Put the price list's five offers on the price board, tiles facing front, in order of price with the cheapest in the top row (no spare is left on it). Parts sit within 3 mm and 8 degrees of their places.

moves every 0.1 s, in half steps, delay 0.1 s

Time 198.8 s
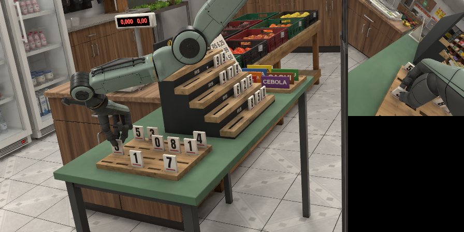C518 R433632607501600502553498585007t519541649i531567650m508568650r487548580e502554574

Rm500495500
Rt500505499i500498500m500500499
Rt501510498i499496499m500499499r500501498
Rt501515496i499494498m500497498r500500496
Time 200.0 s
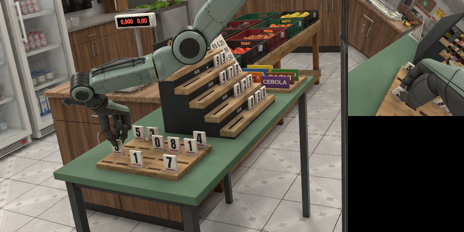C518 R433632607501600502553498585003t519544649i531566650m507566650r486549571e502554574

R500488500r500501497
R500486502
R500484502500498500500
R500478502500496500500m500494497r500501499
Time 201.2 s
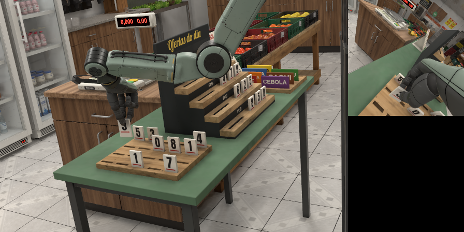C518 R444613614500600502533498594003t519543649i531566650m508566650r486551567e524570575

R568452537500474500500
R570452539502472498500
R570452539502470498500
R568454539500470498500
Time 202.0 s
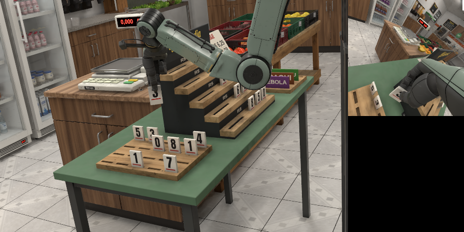C518 R473593631499600501490499600003t519543649i531566650m508566650r486551567e552580579

R566462552502470500500
R566468556500470500500
R566474560500470500500
R561482564502472500500
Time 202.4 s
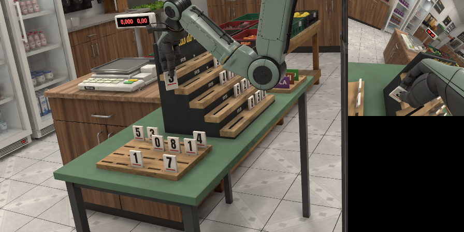C518 R488585643499600500467499594003t519544649i531566650m508566650r486551567e560582580

R557490565502474500500
R553494569502474500500
R550500573502476500500
R548504576502476500500
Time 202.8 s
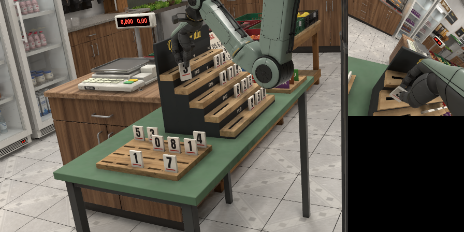C518 R500583658499600501448498586003t519544649i531566650m508566650r486551567e563581585

R544504578502476502500
R542504578502478502500
R540508578502478500500
R540508574502478500500
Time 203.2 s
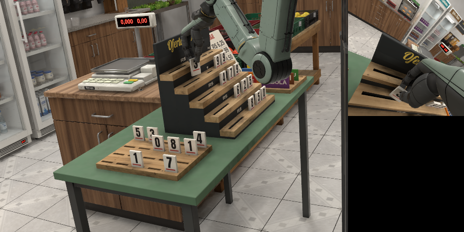C518 R510584675498600501434498575003t519544649i531566650m508566650r486551567e563580594

R539506566500480502500
R536504557500482502500
R533504549502484500500
R528504539502486500500
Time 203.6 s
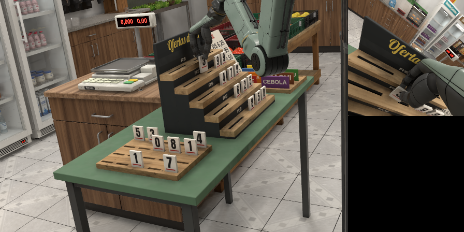C518 R518585689497600501423497563003t519544649i531566650m508566650r486551567e565577605

R519506530500488500500
R512506523500490500500
R507506511502492500500
R504504504502496500500
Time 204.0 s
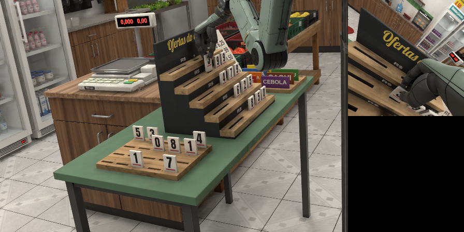C518 R521587695496600501417497556003t519544649i531566650m508566650r486551567e566575610

hold
hold
R500500502500498500500
R500502502498496500500
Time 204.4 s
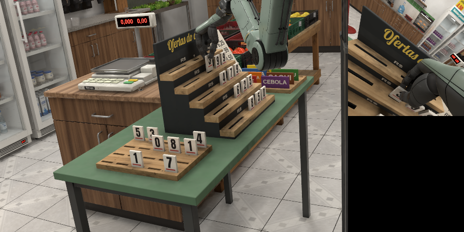C518 R522587696496600501416496555003t519544649i531566650m508566650r486551567e566575610

R500502502498496500500
R500500502498496500500
R500500502498496500500
hold
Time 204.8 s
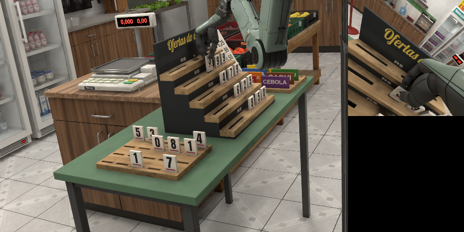C518 R522587696496600500415497552003t519544649i531566650m508566650r486551567e566574611

hold
hold
R498500498
R498502498
R498504498i498493497
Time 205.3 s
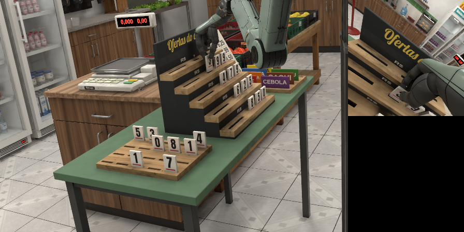C518 R522588696496600499414497552003t519544649i531566650m508566650r486551567e566574611

R500504498
R500506498
R500506500
R500506500
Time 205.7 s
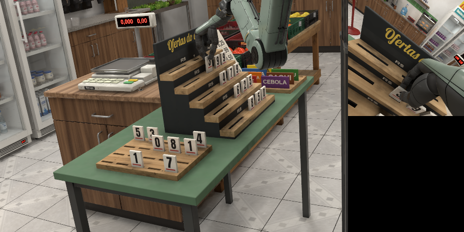C518 R521589696496600499414497552003t519543649i530566650m508566649r486551567e566575611

R500506500
R500506500
hold
hold
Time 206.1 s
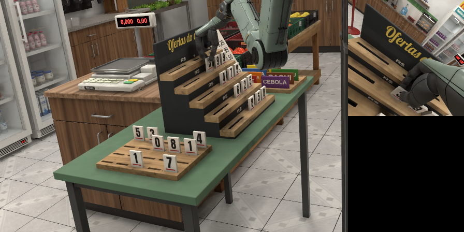C518 R522590696496600499414497552003t519543649i530566650m508566649r486551567e566575610

hold
Rt501506499i500497499m500497499
Rt499500500i500499500m500499500
Rt500499500i500501500m500501500
hold
Rt500500499i500501500m500501500
Rt500499500i500502500m500501500
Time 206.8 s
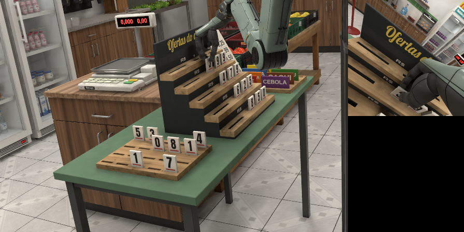C518 R522590696496600499414497552006t519541649i530567650m508567650r486551567e566575610

Rt500498500i500502500m500503500
Rm500502500
Rt501500500i500503500m500503500r500499503
Rt500501500i500502500
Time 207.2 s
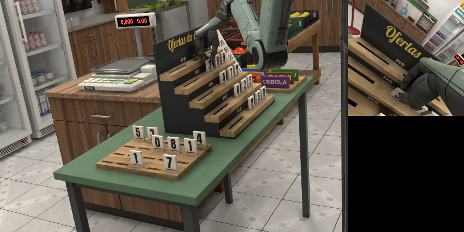C518 R522590696496600499414497552010t519540649i530569650m508569650r486551567e566575610

R500498498
R500496498m500502500
R500492500r500499502
R500488500r500499505
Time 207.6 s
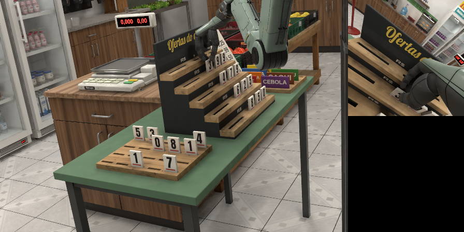C518 R522589696496600499414497552011t519541649i530571650m508571650r486550570e566575610

R502484498r500499506
R502480498r500499506
R502484498r500499504
R502492500r500500503
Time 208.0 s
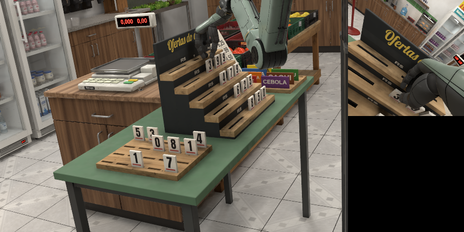C518 R522586695496600499414497552011t519541649i530571650m508572649r487549577e566574612

hold
Rr500500501
hold
Rt502514496i499503500m499494497r500500497
hold
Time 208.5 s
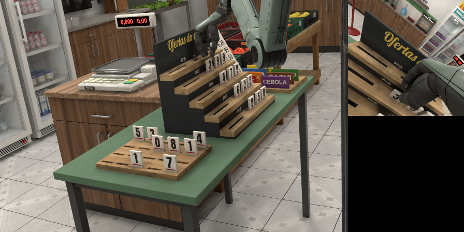C518 R522585695496600499414497552011t519541649i530571650m508571649r487548579e566574612

Rt503513496i499503500m499494497r500500497
Rt502510496i499503500m499494497r500499498
Rt502509497i499503500m499495497
Rt501508497i499503500m500495497r500499498
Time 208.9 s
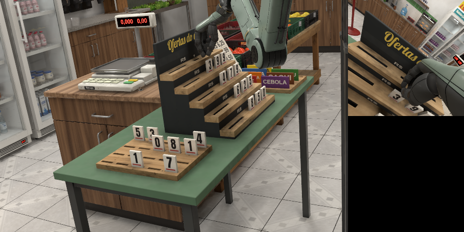C518 R522585695496600499414497552000t522557644i529575650m506564645r487548576e566574612

Rt501506498i499503500m500495497r500499498
Ri499503500m500495497r500499498
Ri499503500m500495497r500499498
Ri499503499m500495496r500499498
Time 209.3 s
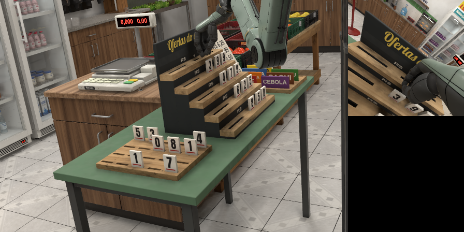C518 R522585695496600499414497552000t524563642i528579650m506559642r487547573e566574612

Ri499503500m500495497r500499498
Ri500503500m500495497
Ri500504500m500495496
Ri500504500m500495496
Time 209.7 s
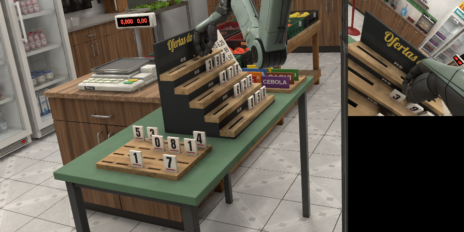C518 R522585695496600499414497552000t524564642i527583650m506553639r487546571e566574612

Ri500504500m501495496
Ri500505500m501495496
Ri500505500m500495496
Ri500505500m500496496
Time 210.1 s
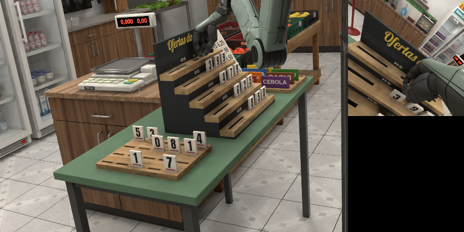C518 R522585695496600499414497552000t524564642i527589650m507547634r487546571e566574612

Rt500504498i500506501m500496496
Ri500506501m500496496
Ri500506500m500496496
Ri500506500m500496496
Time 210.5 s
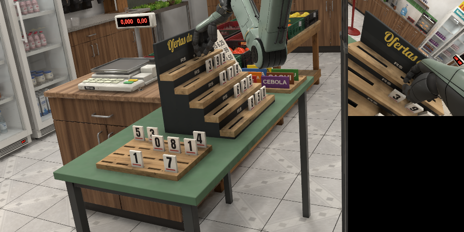C518 R522585695496600499414497552000t524566640i527596651m507544630r487546571e566574612

Rt500502499i500506500m500496496
Ri500506500m500496496
Ri500505500m500496496
Ri500505499m500496495
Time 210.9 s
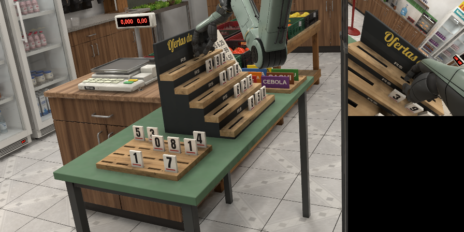C518 R522585695496600499414497552000t525567640i527603650m507542628r487546571e566574612

hold
Rm500496496
Ri500501500m500496495
hold
Rm500496495
